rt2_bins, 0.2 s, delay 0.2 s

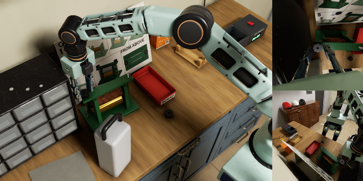R 626 262 1006, 0 0 -100, 12 -99 0, 44. Base. Camera -9 615 1876, 45 -44 -77, -68 -73 1

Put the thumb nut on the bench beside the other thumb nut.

0 128 128 128 128 128 54 173 128 128 128
